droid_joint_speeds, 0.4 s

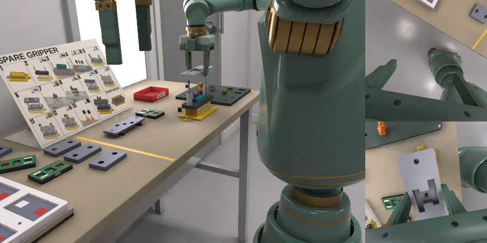R joints 116 73 -108 129 -120 103 -52, 383 -313 145, 0 0 -100, -96 26 0, 56. L joints 16 131 11 125 162 -96 62, 338 334 323, 0 0 -100, 0 -100 0, 110. Torso joints 284. Base. Camera 118 826 400, 26 -90 -35, -96 -26 -4

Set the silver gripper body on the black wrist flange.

[-0.04, 0.00, -0.01, 0.00, -0.02, -0.05, 0.03, 0.57, 0.00, 0.00, 0.00, 0.00, 0.00, 0.00, 0.00, 0.00, 0.000, 0.000, 0.000, 0.000]
